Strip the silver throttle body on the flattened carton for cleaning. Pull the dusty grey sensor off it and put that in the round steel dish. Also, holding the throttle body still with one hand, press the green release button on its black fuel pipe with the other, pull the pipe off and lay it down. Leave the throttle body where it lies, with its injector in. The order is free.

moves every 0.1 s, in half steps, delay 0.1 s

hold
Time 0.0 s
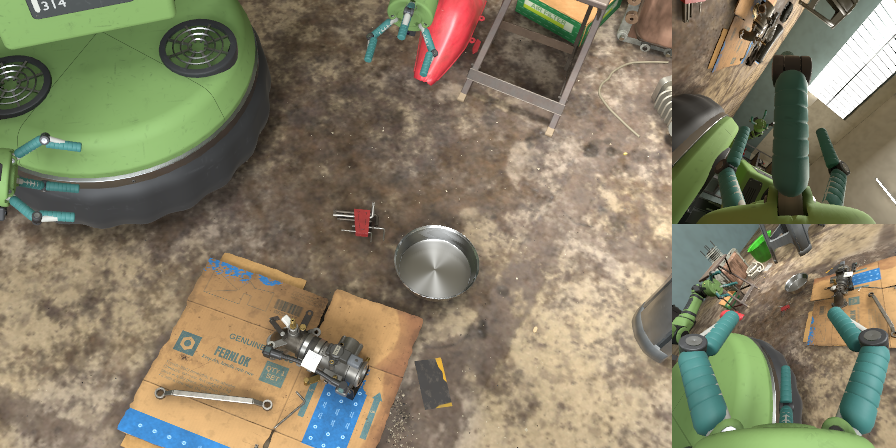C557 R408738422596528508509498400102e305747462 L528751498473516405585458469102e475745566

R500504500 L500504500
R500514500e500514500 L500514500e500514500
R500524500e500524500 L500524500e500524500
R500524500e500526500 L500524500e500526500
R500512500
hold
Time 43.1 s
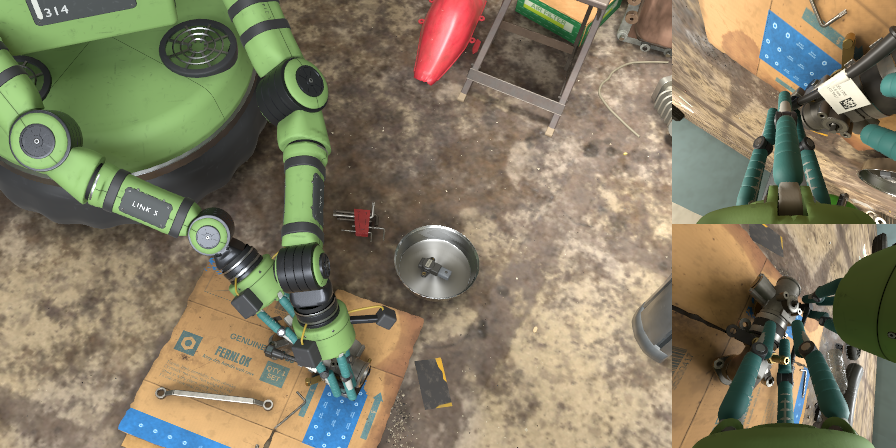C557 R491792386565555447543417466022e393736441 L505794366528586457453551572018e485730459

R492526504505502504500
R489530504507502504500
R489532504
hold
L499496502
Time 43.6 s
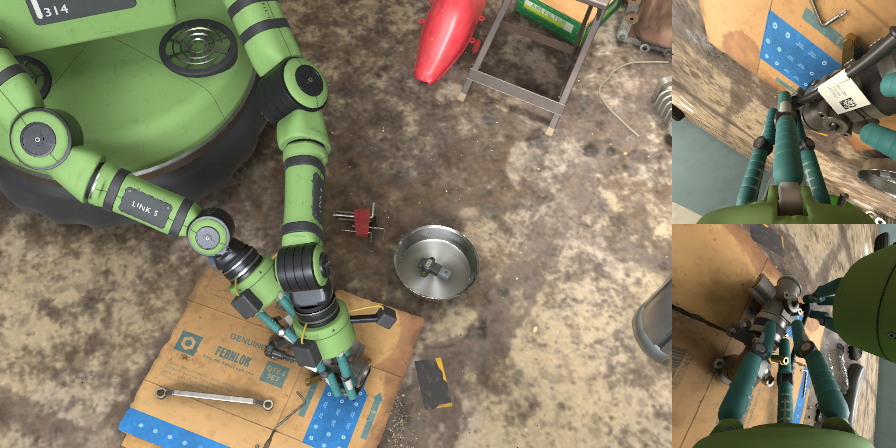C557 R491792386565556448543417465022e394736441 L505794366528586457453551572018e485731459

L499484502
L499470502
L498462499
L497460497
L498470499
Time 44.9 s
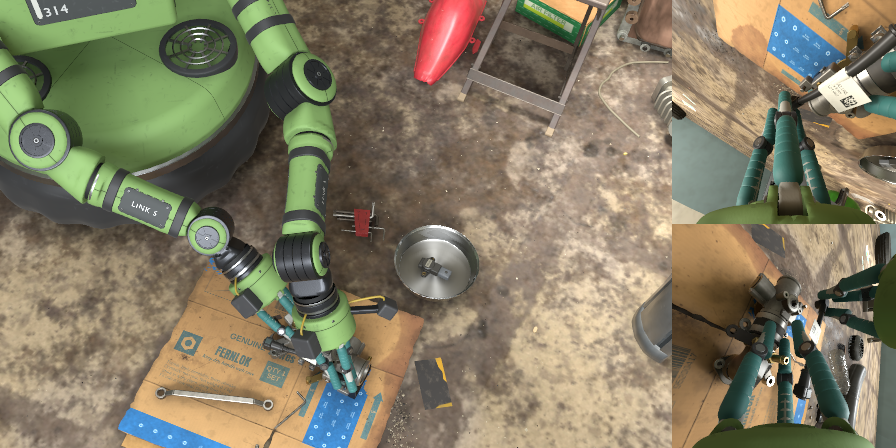C557 R491792386565556448543417465022e393736441 L505787367528586457453551572018e488729460

hold
hold
hold
hold
L500506500
hold
hold
R490530500503502505500
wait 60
R491518498505502504505
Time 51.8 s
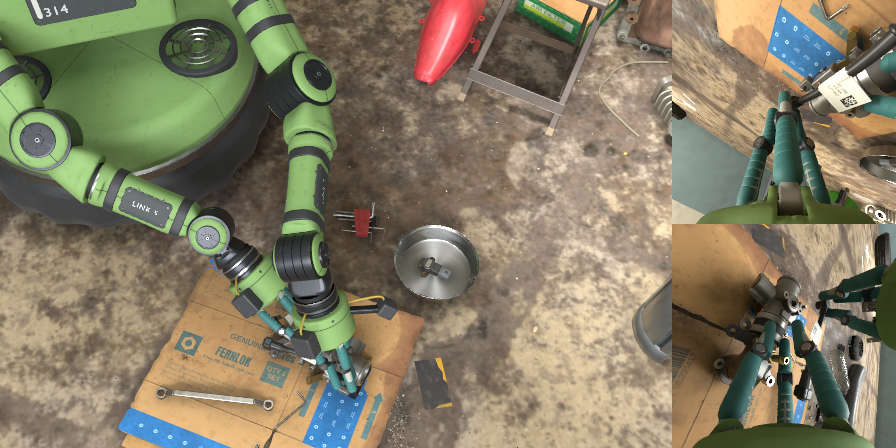C557 R491792386565556448543417465022e393736441 L505786367528586457453551572018e488729460

R491504498 L500504500
R487484500 L500496500502500501500
R479464506e455500463 L501486498
R470438517e434502451 L501476498500500503500
R462426531e425502449 L503474500
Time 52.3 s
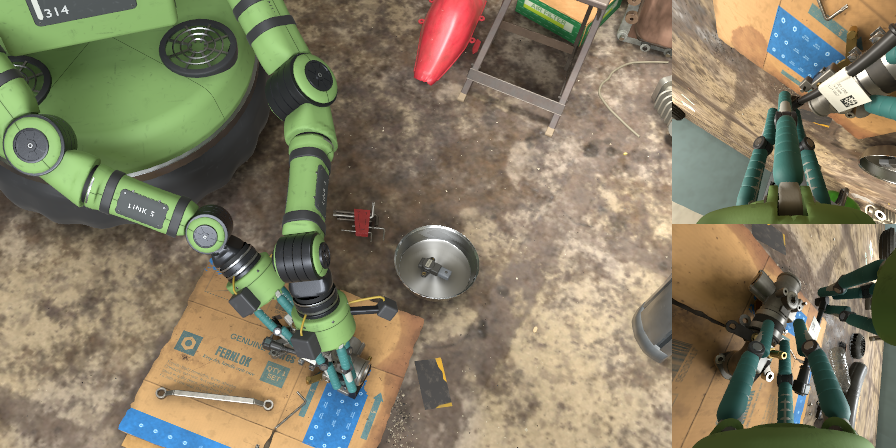C557 R489789387564558449544418463027e387737436 L505785366527586458453550572018e489729460

R446422544e414506453 L502476501502500504500
R436418553e412504459 L503474503
R430416557e416502464 L508470506503500503500
R431422555e428498472 L519468518
R442436545e444496480 L541476541
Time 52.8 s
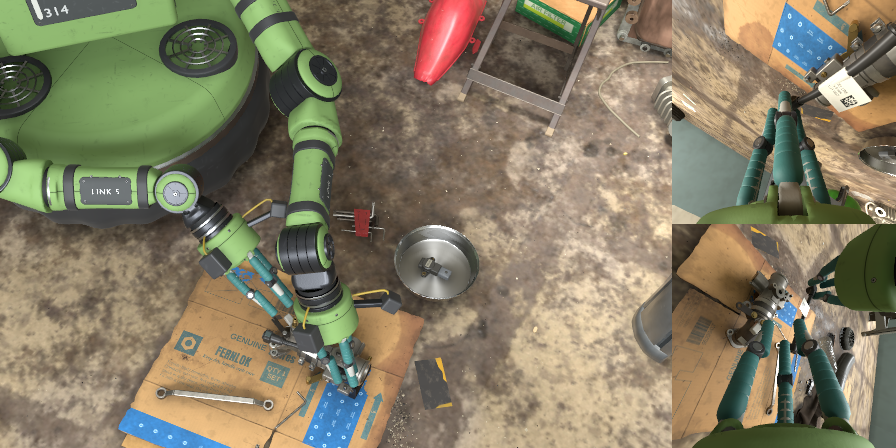C557 R477772397564558449544418463027e369737427 L506780367526587459452549573018e491727461

R456452534e462494487 L563488565
R473470520 L580500582
L585506588500498500500
L584518587
L576534581498498499500
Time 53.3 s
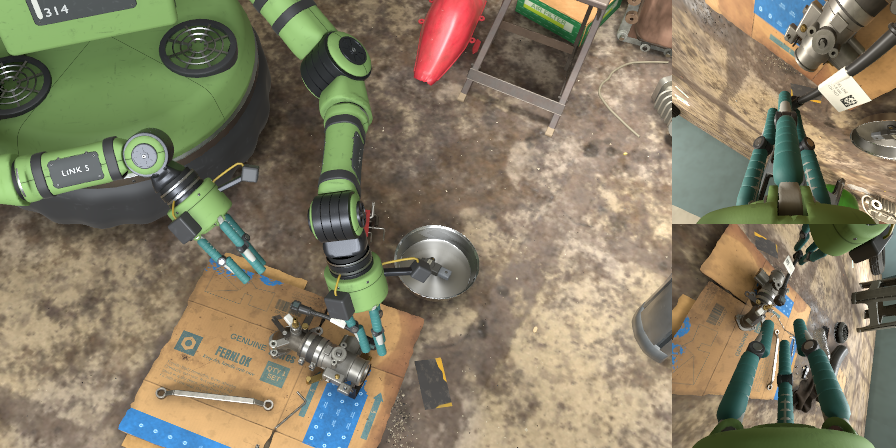C557 R470764402564558449545418463027e364737426 L520777381526587459451549572018e506729477

L560562562498498496500
L541586541
L522604521498496496500
L510610510498496496500
L500596503497496495500
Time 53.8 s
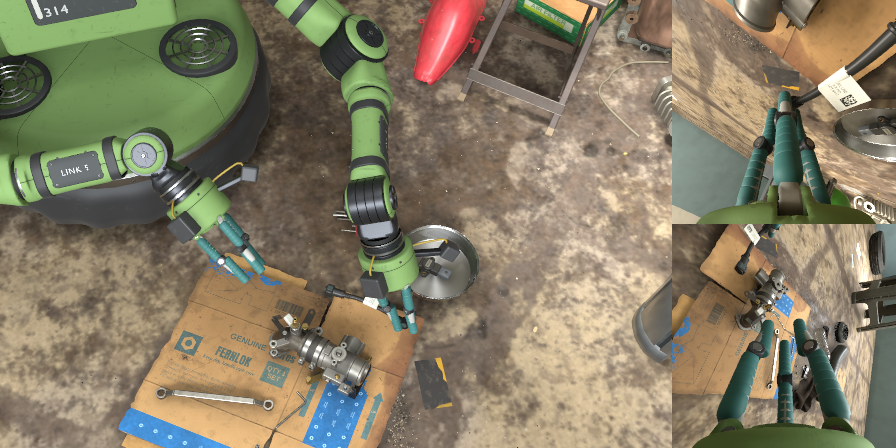C557 R470764402564558449545419463027e364737426 L530793392528586458451550571018e507735485

L499578502
L498552499
L500536500
hold
L500508500
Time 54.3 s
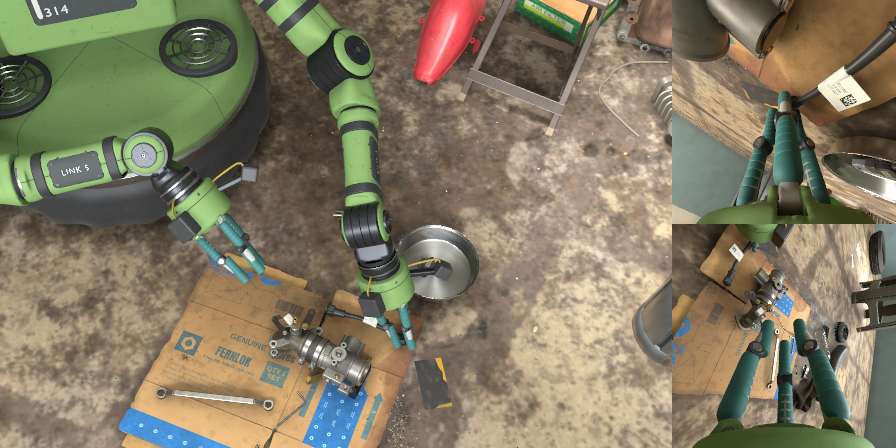C557 R470764402564558449545419463027e364737426 L530806392531585458451552570018e503739483

hold
hold
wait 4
L500504500501502498518
hold
hold
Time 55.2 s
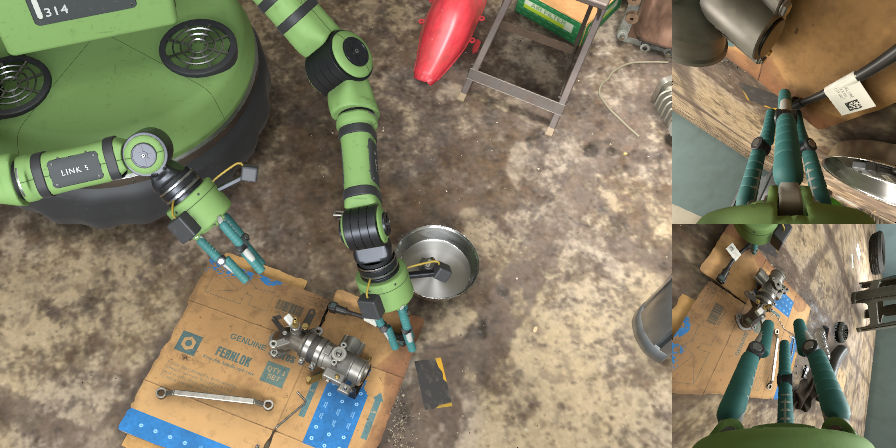C557 R470764402563558449545419463027e364737426 L530807392531585458452552570036e503739483

L500494500499498502500
L496480505
L493460512
L489440522500500500500
L488426534
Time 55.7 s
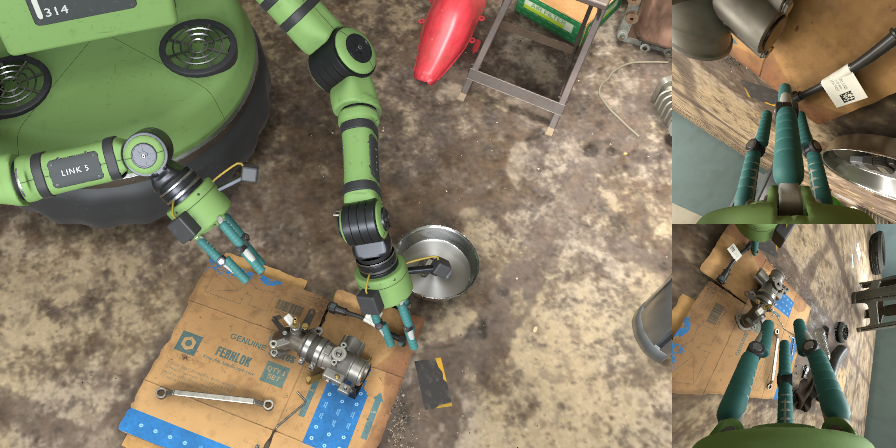C557 R470764402564558449545418463027e364737426 L529801394531585457451553570036e505738486

L488412547e552468556
L487402559
L486396564
L486402564
L488418552
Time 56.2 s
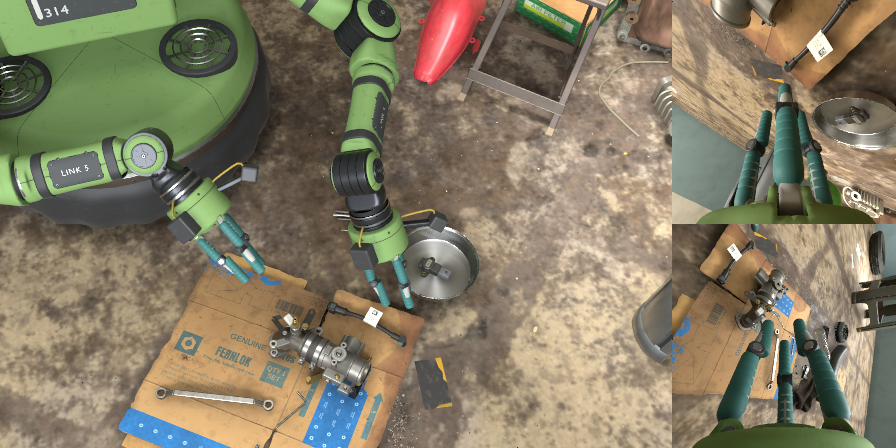C557 R470764402564558449545418463027e364737426 L526782405531585457452553570036e516731499

L493440541
L495464525
hold
hold
hold
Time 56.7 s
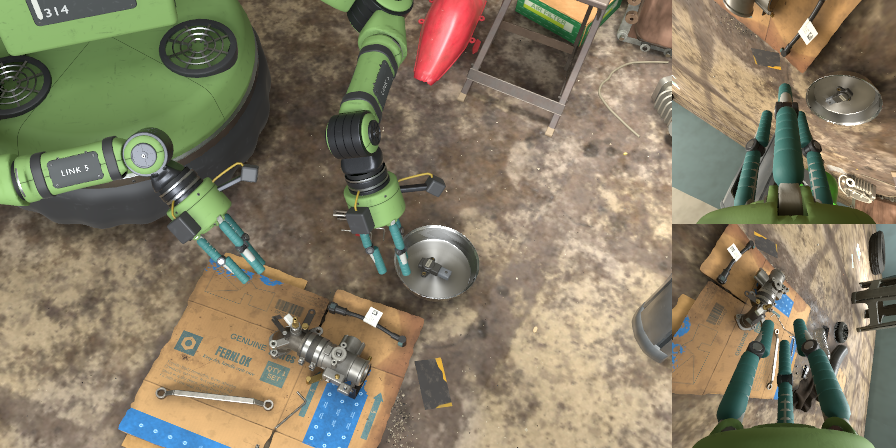C557 R470764402564558449545419463027e364737426 L525774410531585458451553570036e519727504

hold
hold
hold
L500496500
L500494500
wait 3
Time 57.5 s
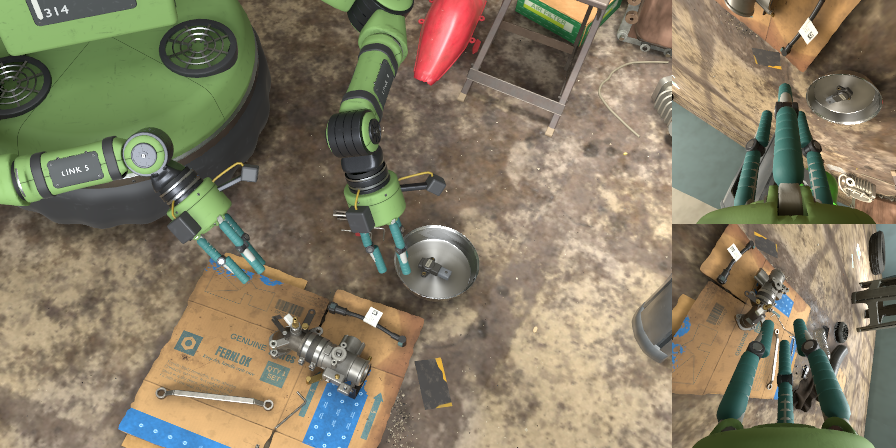C557 R470764402564558449545418463027e364737426 L525773410531585458451552570036e519726504

hold
hold
hold
hold
hold
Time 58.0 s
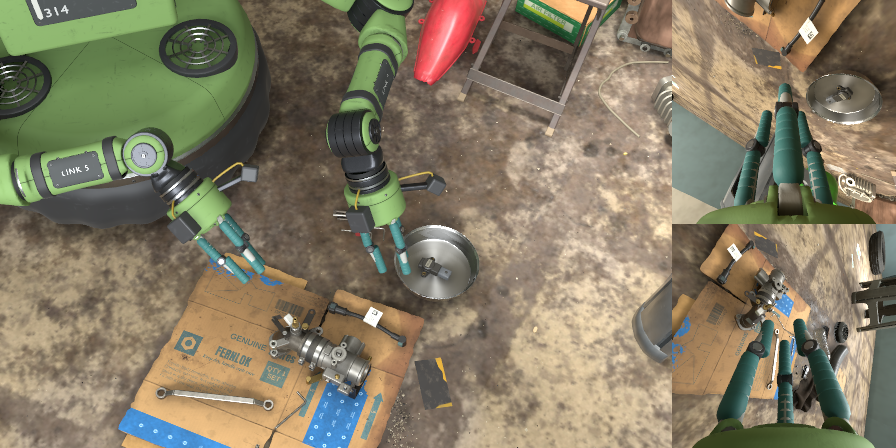C557 R470764402564558449545419463027e364737426 L525773410531585458451552570036e519726504

hold
hold
hold
hold
hold
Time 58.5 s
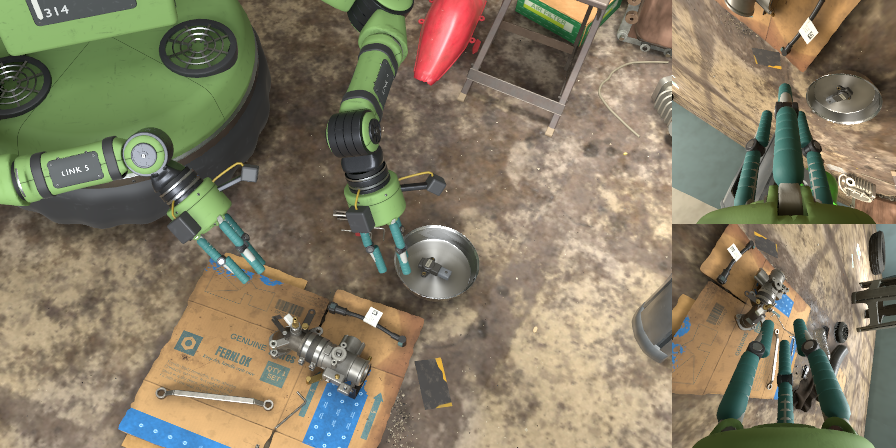C557 R470764402564558449545419463027e364737426 L525773410531585458451552570036e519726504

done
